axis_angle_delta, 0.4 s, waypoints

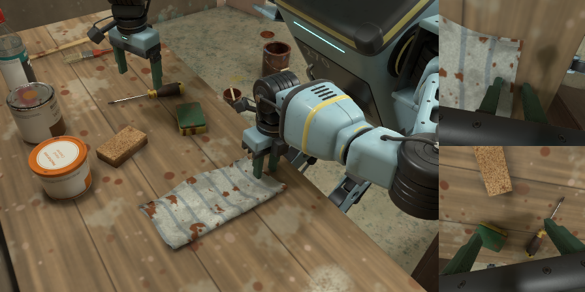R 559 -171 152, 0 -1 -100, 38 -93 1, 100. L 403 123 14, 4 0 -100, -100 -1 -4, 32. Camera 824 600 672, -39 -62 -68, -85 53 0

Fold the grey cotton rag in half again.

right position: 0.0 0.0 0.0
left position: 0.1 0.0 -0.4; gripper: 2.6
